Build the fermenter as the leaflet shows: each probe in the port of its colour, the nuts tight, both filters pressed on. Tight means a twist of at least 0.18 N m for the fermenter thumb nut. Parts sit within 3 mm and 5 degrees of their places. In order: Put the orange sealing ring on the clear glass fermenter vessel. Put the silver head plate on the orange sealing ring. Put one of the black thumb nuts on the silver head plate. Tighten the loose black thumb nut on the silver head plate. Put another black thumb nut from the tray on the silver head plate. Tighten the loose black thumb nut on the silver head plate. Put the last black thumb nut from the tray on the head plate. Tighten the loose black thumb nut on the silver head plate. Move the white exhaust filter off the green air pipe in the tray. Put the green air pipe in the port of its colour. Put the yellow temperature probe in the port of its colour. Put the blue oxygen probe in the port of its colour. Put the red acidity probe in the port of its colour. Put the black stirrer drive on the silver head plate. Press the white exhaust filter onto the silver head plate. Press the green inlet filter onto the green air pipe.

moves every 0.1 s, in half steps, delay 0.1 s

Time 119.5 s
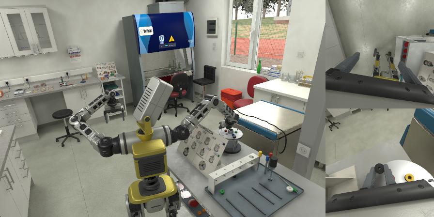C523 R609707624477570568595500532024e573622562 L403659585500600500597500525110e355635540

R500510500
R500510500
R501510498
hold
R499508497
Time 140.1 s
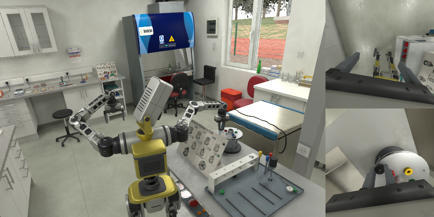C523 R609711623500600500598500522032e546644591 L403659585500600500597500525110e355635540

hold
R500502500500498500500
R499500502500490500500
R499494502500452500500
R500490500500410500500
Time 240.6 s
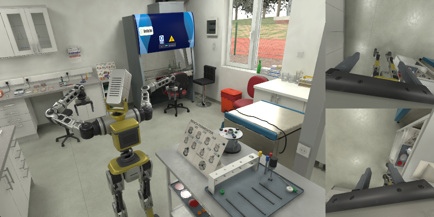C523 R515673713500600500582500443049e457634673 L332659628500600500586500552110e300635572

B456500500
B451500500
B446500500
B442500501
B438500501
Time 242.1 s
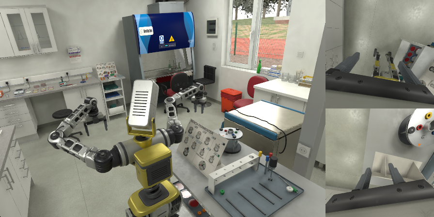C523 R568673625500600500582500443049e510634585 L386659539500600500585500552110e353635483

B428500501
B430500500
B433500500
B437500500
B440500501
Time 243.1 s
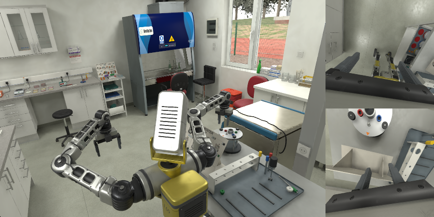C523 R600673571500600500582500443049e542634530 L418659485500600500585500552110e386635428

B469500500
B475500500
B481500500
B488500500
B494500500
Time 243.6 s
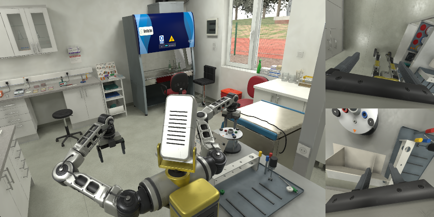C523 R607673560500600500582500443049e549634520 L425659474500600500585500552110e392635418

B498500496
B500500486
B500500472
R504502499 L503500501 B500500458
B500500446
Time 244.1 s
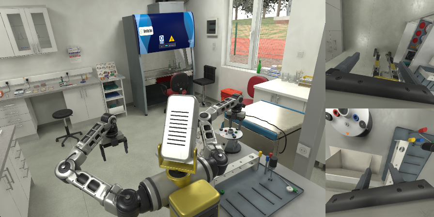C523 R618673553500600500578500437049e557634517 L430659480500600500589500546110e393635426

R504500499 L503500501 B500500437
R502500499 B499500430
R502500499500502500500 B499500426
L502498499 B500500424
B500500426
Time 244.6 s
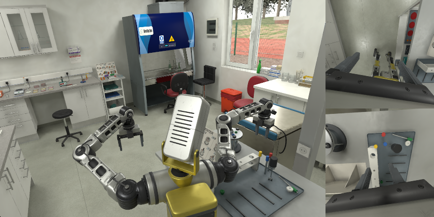C523 R652673520500600500559500419049e584634502 L451659499500600500598500521110e402635456

B500500431
B500500439
B500500448
B500500460
R499500501 B500500473
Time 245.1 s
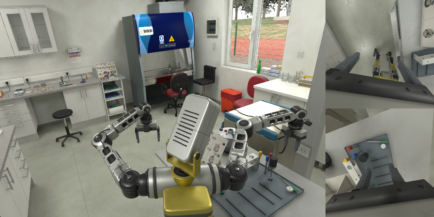C523 R672673489500600500540500408049e602634485 L472659510500600500600500500110e415635479

R497498503 L497500500 B500500487
R496498505500498500500 L496502499
hold
hold
hold
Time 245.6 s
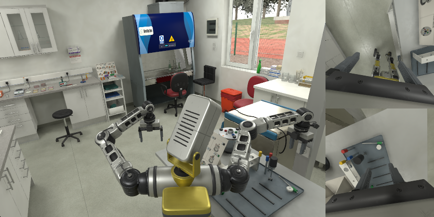C523 R673673486500600500539500408049e603634483 L474660511500600500600500498110e416635481

R504524501
R506552502
R509582505
R512600505
R513610503
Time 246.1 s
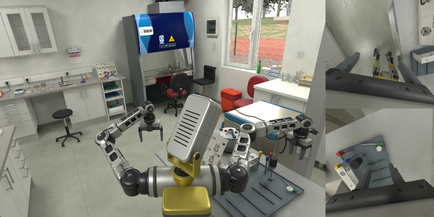C523 R675688487500600500539500408049e604642484 L474660511500600500600500498110e416635481

R513612501
R510612501
R510612501
R507610504
R505606504
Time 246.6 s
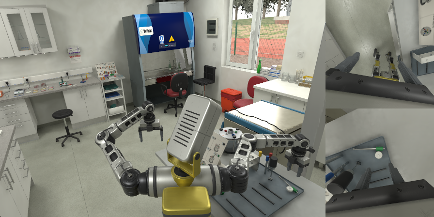C523 R678718487500600500539500408049e606657484 L474660511500600500600500498110e416635481

R503588503
R502566501
R500536500
R500512500
hold
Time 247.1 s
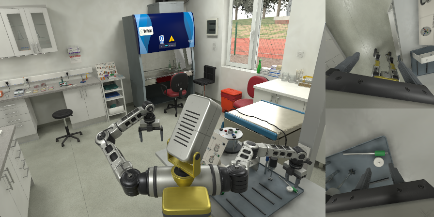C523 R678733487500600500539500408049e608665483 L474660511500600500600500498110e416635481

hold
hold
hold
R500498503
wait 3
R499524502
R499548502
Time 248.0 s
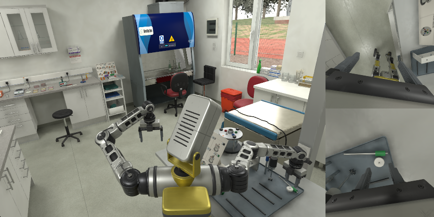C523 R679733488500600500539500408049e608666482 L474660511500600500600500498110e416635481

R500558503
R502552504
R500540503
R502528501
R502514501
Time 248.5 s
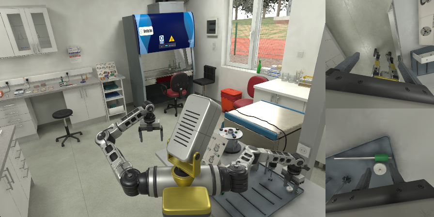C523 R679746488500600500539500408049e610672480 L474660511500600500600500498110e416635481

hold
R500500500
R500500500500500500460
R500500500500500500460
R500500500500500500460
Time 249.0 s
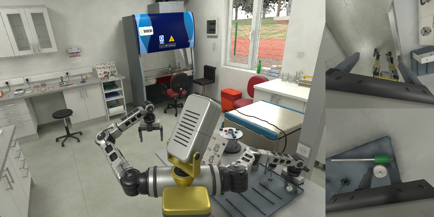C523 R679747488500600500539500408035e610673479 L474660511500600500600500498110e416635481

hold
R500498500
R499486502
R499472502
R500456500
R501446498
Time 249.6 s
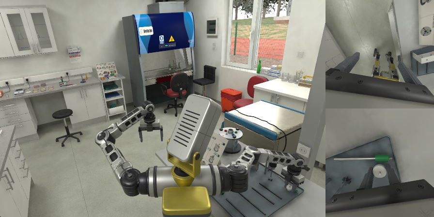C523 R679743489500600500539500408035e609670481 L474660511500600500600500498110e416635481

R502462501
hold
R500500500
hold
R496500499
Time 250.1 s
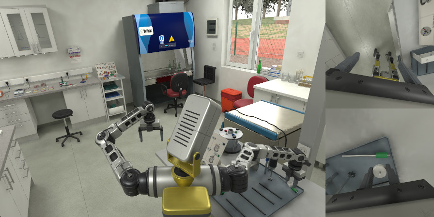C523 R679737488500600500539500408035e609667482 L474660511500600500600500498110e416635481

R478498489
R455498479500502500500
R428496470502506501500
R408496465502510504500
R399500473502516504500
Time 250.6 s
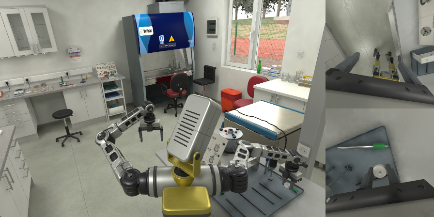C523 R667736484500600501536501407035e595664489 L474660511500600500600500498110e416635481

R399508489500520503500
R410518509497518500500e415506519
R429526521494512498500
R458534514496506499500
R485536505
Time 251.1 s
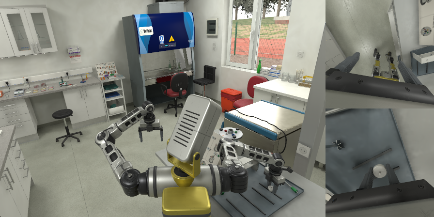C523 R645740484500600500524500403035e576665493 L474660511500600500600500498110e416635481

R500526500
hold
hold
R500500500
hold
hold
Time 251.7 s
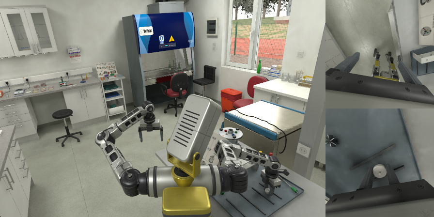C523 R644745484500600500523500403035e576667493 L474660511500600500600500498110e416635481

R498504499
R500510497
R500510497
R500508500
hold
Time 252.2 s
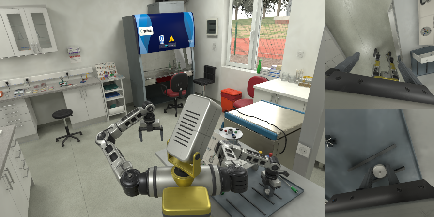C523 R644747484500600500523500403035e577668493 L474660511500600500600500498110e416635481

hold
hold
R500500500500500500514
R500500500500500500511
hold
hold
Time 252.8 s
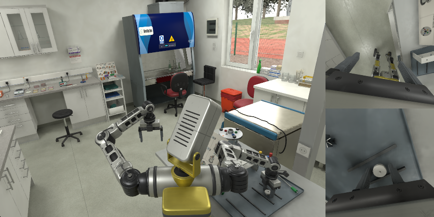C523 R644747484500600500523500403046e577668493 L474660511500600500600500498110e416635481

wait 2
R500470500
R503442500501498498497
R514430499501484496507
R528438495502468494500
R552454495508454491500
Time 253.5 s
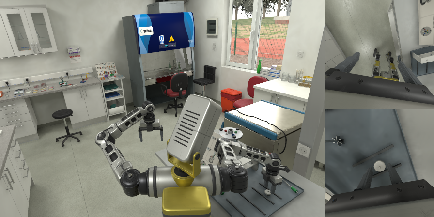C523 R646735484502600501531500405043e576662494 L474660511500600500600500498110e416635481

R572470494512446489496
R582484494516442488500
R580492493520440486496
R577498490526442485500
R574504488527444487500
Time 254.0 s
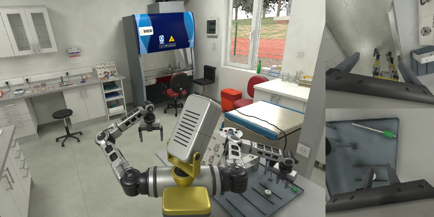C523 R665729482509598518573506432037e595660490 L474660511500600500600500498110e416635481

R569508488529444485500
R563508491530446484497
R556508493533448484507e579520446
R551510494533448484500
R541512496532446485500
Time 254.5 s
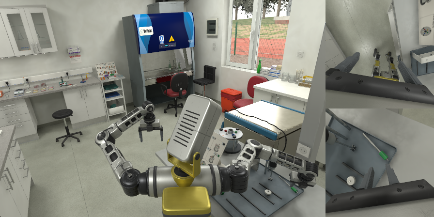C523 R682731479505588548597507478034e617664476 L474659511500600500600500498110e416635481

R531514501530446489500
R518516507527454494500
R505518512520464496503
R499512510511480496500
R499504504504494498495
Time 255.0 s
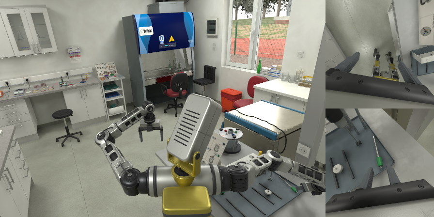C523 R688736481487575565598500520037e629670461 L474660511500600500600500498110e416635481

R500500500
hold
hold
hold
R497518516
